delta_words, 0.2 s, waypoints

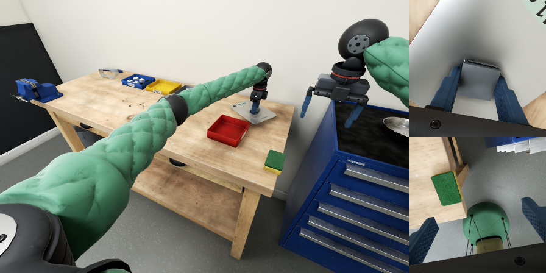R 361 302 463, 0 100 0, 89 0 -46, 110. L 274 515 873, 0 100 0, 50 0 87, 43. Camera 546, 0 63 78, 100 1 0

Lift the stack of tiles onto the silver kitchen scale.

R right 1 L down 2 tipaway 0 open 27
